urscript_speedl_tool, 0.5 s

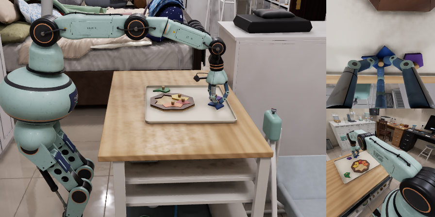R 248 633 1608, 7 100 0, 45 -3 89, 16, tips 0 -15 147, 14 8 147, -14 9 146. Base. Camera 661, 0 39 92, 100 -1 0

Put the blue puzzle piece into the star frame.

speedl(in_tool([0.000, 0.000, 0.000, 0.00, 0.00, 0.00]), a=5)
rq_move(255)
set_thumb([0.000, 0.015, -0.008])
set_index([-0.021, -0.011, -0.012])
set_middle([0.020, -0.011, -0.011])
set_base([0.000, 0.000, 0.000])
